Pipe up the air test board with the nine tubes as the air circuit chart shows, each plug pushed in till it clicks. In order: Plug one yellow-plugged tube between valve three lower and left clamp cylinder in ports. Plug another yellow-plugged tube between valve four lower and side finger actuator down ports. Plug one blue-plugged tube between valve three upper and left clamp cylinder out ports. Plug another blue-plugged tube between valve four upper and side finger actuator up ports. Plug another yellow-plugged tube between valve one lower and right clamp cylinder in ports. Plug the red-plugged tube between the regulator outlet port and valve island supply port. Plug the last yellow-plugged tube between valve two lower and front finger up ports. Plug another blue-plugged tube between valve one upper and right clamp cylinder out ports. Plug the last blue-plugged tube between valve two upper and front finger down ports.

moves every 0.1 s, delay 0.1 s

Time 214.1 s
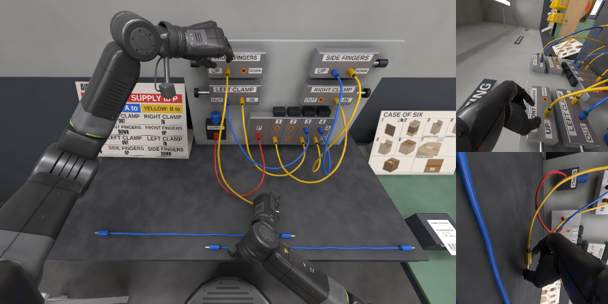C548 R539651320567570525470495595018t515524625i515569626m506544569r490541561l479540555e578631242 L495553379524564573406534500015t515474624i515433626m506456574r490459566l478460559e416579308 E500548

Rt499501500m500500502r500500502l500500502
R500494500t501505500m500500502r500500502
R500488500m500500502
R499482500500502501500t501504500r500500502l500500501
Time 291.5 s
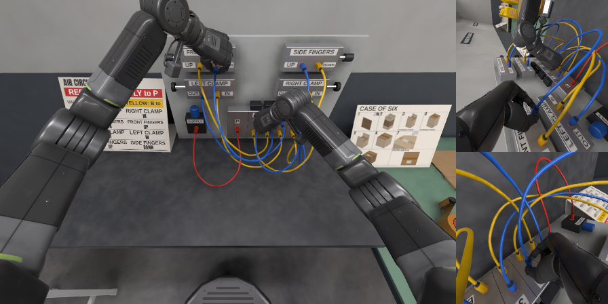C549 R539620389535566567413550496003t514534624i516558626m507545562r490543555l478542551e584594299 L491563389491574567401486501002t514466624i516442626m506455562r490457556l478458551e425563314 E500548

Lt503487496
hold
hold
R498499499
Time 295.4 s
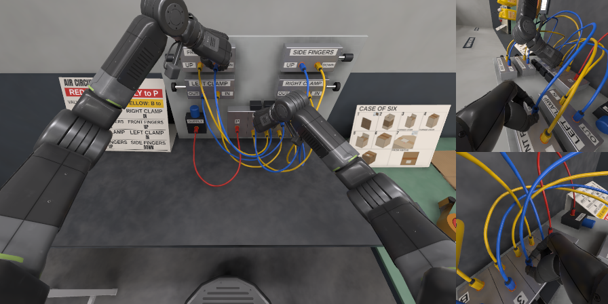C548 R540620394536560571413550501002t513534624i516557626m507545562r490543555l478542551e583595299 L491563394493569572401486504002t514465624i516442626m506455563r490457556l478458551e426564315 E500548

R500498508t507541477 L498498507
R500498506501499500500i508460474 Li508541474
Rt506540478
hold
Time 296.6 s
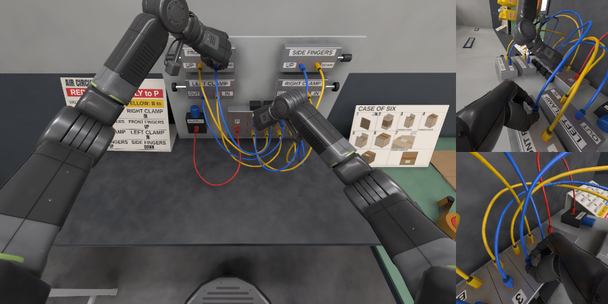C548 R540620398535561571413550500001t514536624i517558626m507545562r490543555l478542551e581593303 L490563397493570571401486505000t516463623i517441626m506455563r490457556l478458551e428562317 E500548

R501498512t507540477
L497499511
hold
hold
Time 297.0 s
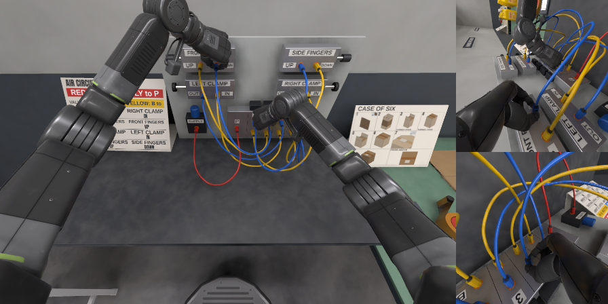C548 R540620398535561571413550500001t515536624i517559626m507545562r490543555l478542551e580593304 L490563398493570571401486505000t516463623i517441626m506455563r490457556l478458551e429562318 E500548

R500499510 L498499510
R500499504 L499499504
R500499498 L500499497
R499499496 L500499496
R499498496 L499498495
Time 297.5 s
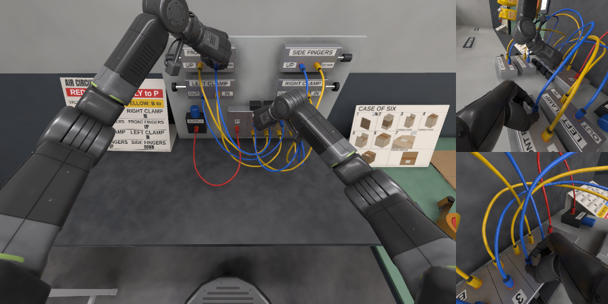C548 R540620397535560572413550500001t514536624i517559626m507545562r490543555l478542551e582594301 L490563397493569572401486504000t515464623i516441626m506455563r490457556l478458551e428563316 E500548

hold
R499498497 Lt507462479
Rt507537480i507461477 L500497497t507465482i508539477m500500499
Rt506530486i506467483m500500499l500500499 Lt508462479i509542474
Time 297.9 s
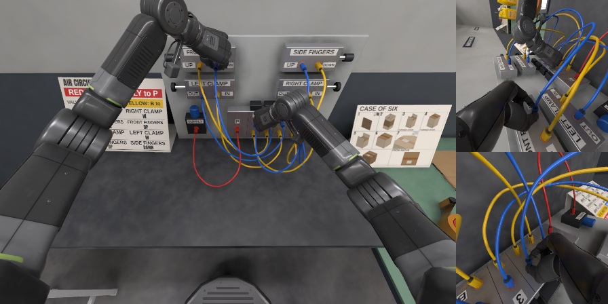C549 R540620394535560572413550501001t513536624i516559626m507545562r490543555l478542551e583594299 L490563394493569572401486504000t514463623i516441626m506455563r490457556l478458551e426563314 E500548

Rt505523491i504475489r500501499
Rt503512496i502487495r500500499 Lt504479492i504524490
Rt500501500i501500500m500500501r500499500l500500501 Lt499500500i501500500m500500501
Rt500500499i500501500m500500501r500500501 Lt500501500i500499500
Rt500499500i500501500 Lt500501500i500498500
Rt501499499i500501499 Lt500501499i499499499
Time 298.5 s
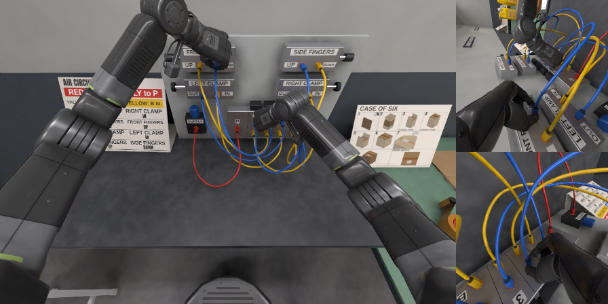C549 R540620394535560572413550501004t513534624i517561626m507545562r490543555l478542551e583594298 L490563394493569572401486504004t514466624i516439627m506455563r490457556l478458551e426563314 E500548

Rt501498500i500502500 Lt500502499i499498499
Rt501493500i499507499m500498503r500498503l500500501 Lt501508500i499493499m500500502r500502504l500501503
Rm500499503r500499504l501498505 Lt501507501m500501507r500501504
Rt501495501i499504500m500499508r500499505l501498503 Lt501505501i500496500m500501505r500502507l501502506
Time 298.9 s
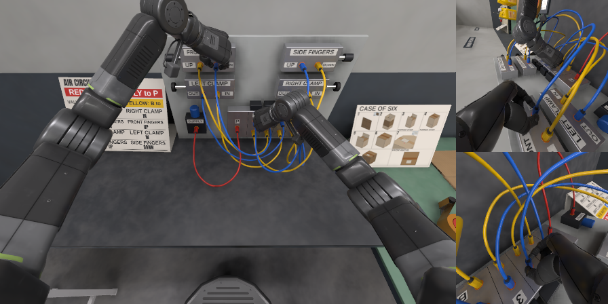C548 R540620394535560572413550501008t514531624i516563626m507545563r490543556l478542551e583594299 L490562394493569572401486504008t514469623i515436626m507455564r490457556l478459551e426563315 E500548

Rm500501507r500499502l501498505 Lm500503505
R497494496t501500500i500499500m500500504r500497504l500500503 L500494495i500501500m500501504r500500504l500500503
R493487490m500500502r500498504 L501486489r500500502l500500502
R490480485m499500502r500499505l500500502 L502478485m500500502r500500502l500500502
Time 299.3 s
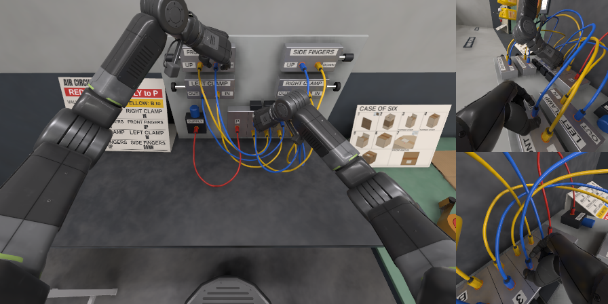C548 R539619394535560572413550501015t514526625i515568626m507544571r490541561l478540557e583594299 L491562394493569572401486504014t515474624i515432626m507458570r490459563l479460557e426563314 E500548

R488478484r500500502 L503476484i500501500m500499502
R491483488m500500502r500500502 L503480487
R495491494m500500502l501500501 L501490493r500501501
Lm500499501
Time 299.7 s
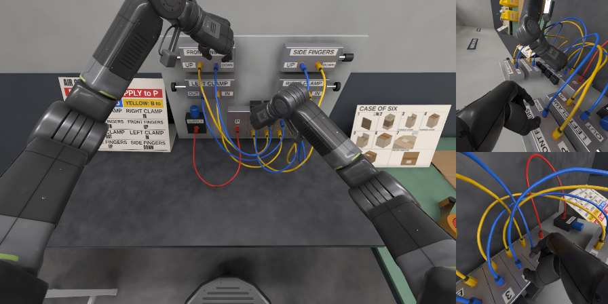C548 R535612389535560572413550501014t515527624i516567625m506544573r490540565l478540559e584593300 L492554389493569572401486504014t515474624i515433626m507457573r490459565l478460559e426559315 E500548

Rm500500501l500499501
R500499499
hold
hold
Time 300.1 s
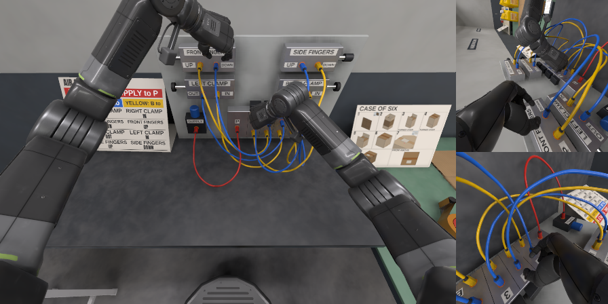C548 R535612388535560572413550501013t515527624i516567625m506544574r490540566l478539560e583593300 L492553388493569572401486504014t515474624i515433626m507456574r490460566l478460559e426559315 E500548

R500498498 L500498497
Rl501500500
L500498498
hold
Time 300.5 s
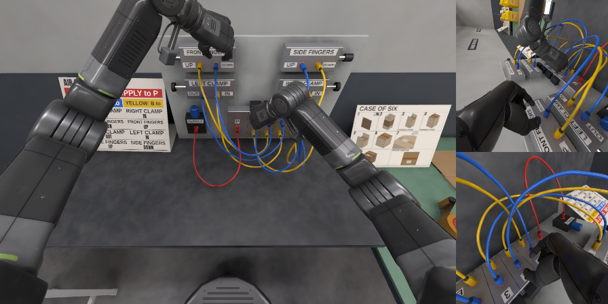C548 R535611388535560572413550501013t515527624i516567625m506544574r490540566l479539560e584593300 L492553388493569572401486504014t515474624i515433626m507456574r490460566l478460559e426559315 E500548

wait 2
R499490483499501499500t500493500i499506500 L494496479498498498500t500506500i499494500
R498482468498501499500t500488500i499512500 L487494460497497496500t500511500i499489500
R498477459t500485500i499515500 L480495450496497494500t501515500i500485500
R498478459498501500500i500511500 L476500452496498494500t500511500
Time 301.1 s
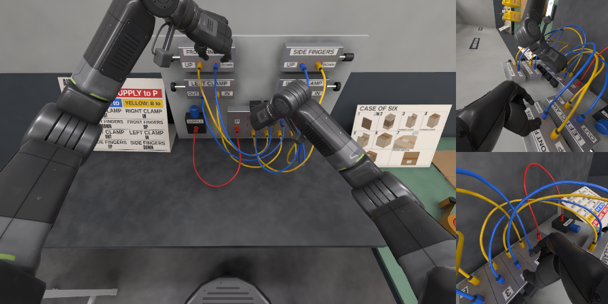C549 R535608382536561571414551501021t515522624i515572625m506544574r490540566l479539560e585593298 L490552380493571570401488502021t515478624i515428626m507456574r490460566l478460559e421561313 E500548

R499480459498501501500e508503494 L473504456497499494500
R500481460498501502500 L470508459498499494500
R501482460498501504500 L468513463498499493500t500501500
R503482459498501505500 L465516465499500493500
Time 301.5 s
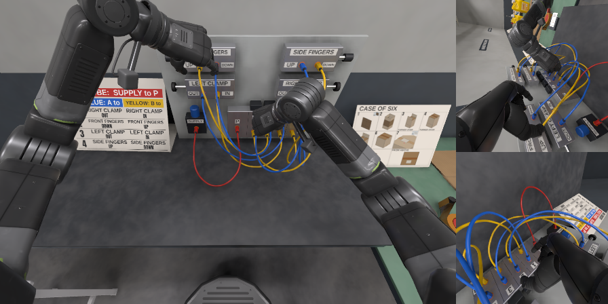C548 R535600366535562570413549500037t515511624i515583625m506544574r490540566l479539560e590594296 L480553363498573568400497500037t515489624i515417626m507456574r490460566l478460559e408569308 E500548

R506482459497501506500 L462520469499500493500
R509482460497501507500 L461522472500500493500
R513482461497501508500 L460524476500500494500
R517483463497501509500 L460525479500500494500
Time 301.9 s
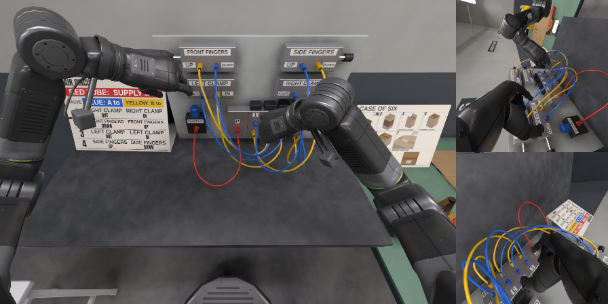C548 R537593350531567568409542500037t515511624i515583625m506544574r490540566l479539560e596595292 L465561350506574567400508500038t515490624i515417626m507456574r490460566l478460559e392580293 E500548

R521482465498501511500e521503479 L459527481499500494500
R524481467498501512500e523503476 L461526484499500494500
R528480470498501512500e525501472 L475516490
R529481474498500512500e525499471
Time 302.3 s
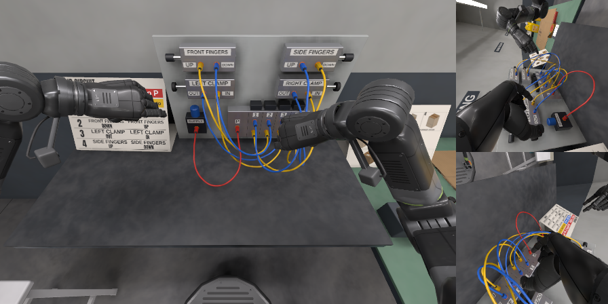C548 R544586337521572566404528500037t515511624i515583625m506544574r490540566l479539560e605596284 L449572343512573567401517500038t515490624i515417626m507456574r490460566l478460559e378587270 E500548

R521488485e516499480
R510496494499500503500
R502499500
L499500500
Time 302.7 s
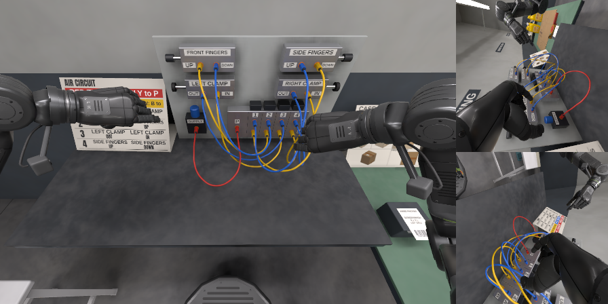C548 R551581330513575565402517500037t515511624i515583625m506544574r490540566l479539560e611596276 L446574342513573567402517500038t515490624i515417626m507456574r490460566l478460559e376588267 E500548

hold
R500499499
hold
R501500500 L501500500
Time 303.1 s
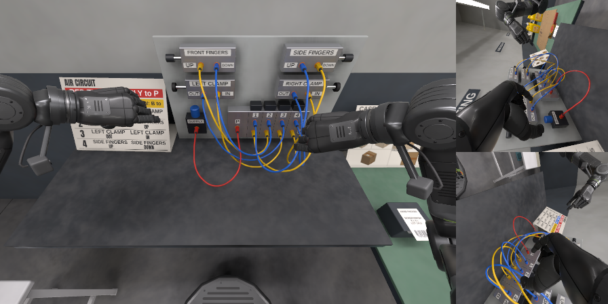C548 R551581330513575565402518500037t515511624i515583625m506544574r490540566l479539560e612596276 L447574342513573567402517500038t515490624i515417626m507456574r490460566l478460559e377588267 E500548

L501501501
hold
hold
hold
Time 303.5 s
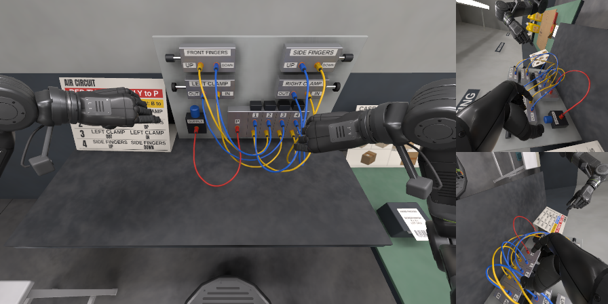C548 R551581330513575565402518500037t515511624i515583625m506544574r490540566l479539560e612596276 L447574342513573567401517500038t515490624i515417626m507456574r490460566l478460559e377588267 E500548

hold
hold
hold
hold
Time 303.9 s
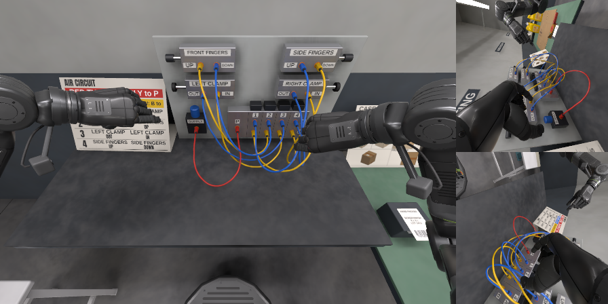C548 R551581330513575565402518500037t515511624i515583625m506544574r490540566l479539560e612596276 L447574343513573567402517500038t515490624i515417626m507456574r490460566l478460559e377588267 E500548

hold
hold
hold
hold
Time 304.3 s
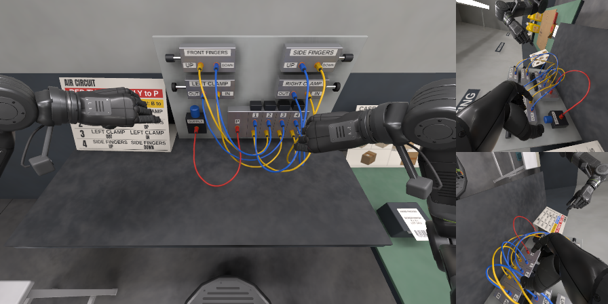C548 R551581330513575565402518500037t515511624i515583625m506544574r490540566l479539560e612596276 L447574342513573567402517500038t515490624i515417626m507456574r490460566l478460559e377588267 E500548

done
